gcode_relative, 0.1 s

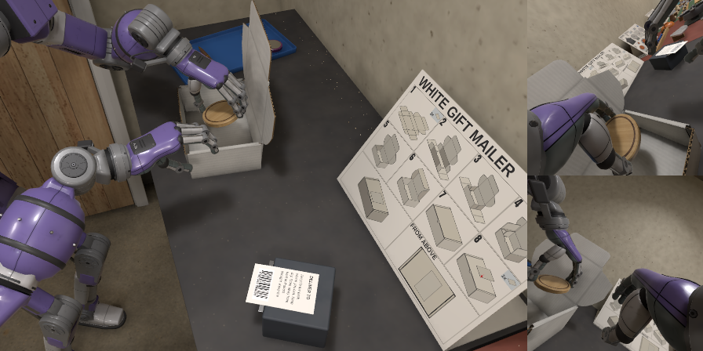R 490 29 991, 57 41 -71, 58 41 70, 52, tips 15 13 124, 21 81 125, 4 80 126, -13 81 121. L 487 215 947, 22 2 -98, -95 22 -21, 81, tips 15 -2 125, 21 -98 125, 4 -98 126, -13 -92 122. Base. Camera 718 -569 1615, -11 67 -74, 99 16 0

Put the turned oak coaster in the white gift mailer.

T1 G91 G1 X0.0 Y0.0 Z0.0 A0.0 B0.0 C0.0 S52.6
T2 G91 G1 X-0.2 Y0.0 Z-7.2 A-0.2 B1.0 C0.0 S66.3
